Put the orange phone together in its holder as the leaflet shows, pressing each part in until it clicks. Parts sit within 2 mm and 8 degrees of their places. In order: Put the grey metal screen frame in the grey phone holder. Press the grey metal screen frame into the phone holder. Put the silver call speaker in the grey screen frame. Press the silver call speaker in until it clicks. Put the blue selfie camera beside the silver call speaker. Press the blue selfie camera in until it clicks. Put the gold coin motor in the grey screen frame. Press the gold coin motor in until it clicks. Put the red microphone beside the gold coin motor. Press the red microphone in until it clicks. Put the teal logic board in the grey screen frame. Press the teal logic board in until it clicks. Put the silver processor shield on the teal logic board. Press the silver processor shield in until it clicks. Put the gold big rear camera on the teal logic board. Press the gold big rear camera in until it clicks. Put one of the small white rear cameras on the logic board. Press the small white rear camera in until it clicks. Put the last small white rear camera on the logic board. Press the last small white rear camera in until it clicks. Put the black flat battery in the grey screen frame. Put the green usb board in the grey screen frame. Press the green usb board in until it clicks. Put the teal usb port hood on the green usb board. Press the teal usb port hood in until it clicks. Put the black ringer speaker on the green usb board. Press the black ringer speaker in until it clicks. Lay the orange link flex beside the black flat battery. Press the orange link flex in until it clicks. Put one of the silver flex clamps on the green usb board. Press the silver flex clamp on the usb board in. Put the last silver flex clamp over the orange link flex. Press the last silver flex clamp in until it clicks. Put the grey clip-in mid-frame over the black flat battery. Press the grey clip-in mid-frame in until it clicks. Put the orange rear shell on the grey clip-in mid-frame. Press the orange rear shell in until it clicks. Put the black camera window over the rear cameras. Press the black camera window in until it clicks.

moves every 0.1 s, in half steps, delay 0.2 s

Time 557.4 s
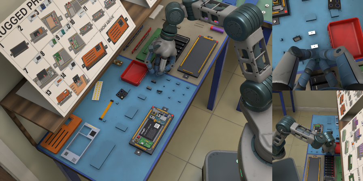C554 R503758459472591468490530595019t500481658i519500657m500519657r482500658e574681442

Rt500506500i495500500m500495500r506500500
Rt500506500i495500500m500495500r506500500
Rt500506500i495500500m500495500r506500500
Rt500506499i495500500m500500499r501500499
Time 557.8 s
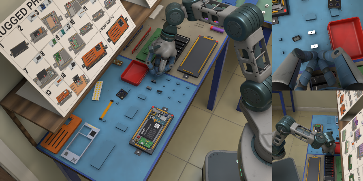C554 R503759459472591468490530595008t500488658i514500657m500515658r486500658e574681442

Ri494500500m500500499
Rt500504498i495500499m500497498r503500498
Rt500506497i495500497m500493498r508500497
Ri495500496
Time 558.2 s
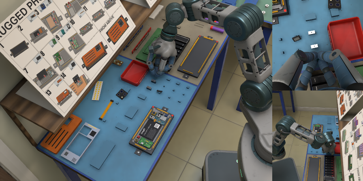C554 R503759459472591468490530595005t500490659i512500659m500515658r487500658e574681442

hold
Rm500493497
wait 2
R499498498
R500492500
R506482508
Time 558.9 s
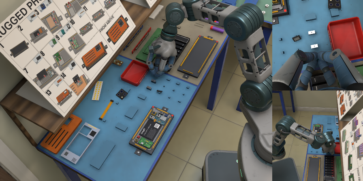C554 R503759459472591468490530595005t500491659i512500658m500514659r487500659e574681442

R517474519
R534472540
R547476554
R534488540
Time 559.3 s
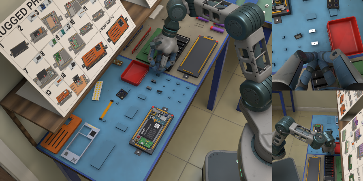C554 R506754461472591469489530595005t500491659i512500658m500514659r487500659e575681443

R512498512
hold
hold
hold
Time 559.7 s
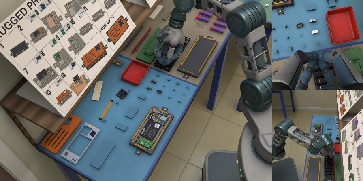C554 R511752468472591468490530595005t500491659i512500658m500514659r487500659e577682447

R493494473500498500500
R483490440500496500500
R474490409500494500500
R469490391500492500500
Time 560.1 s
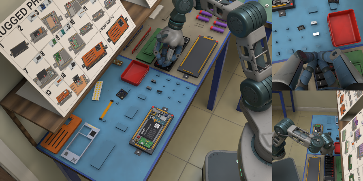C554 R510751464472591468489530595005t500491659i512500658m500514659r487500659e577681446

R469492381500492500500
R467494377499492498500
R468494379499494498500e500488450
R467496381500494500500
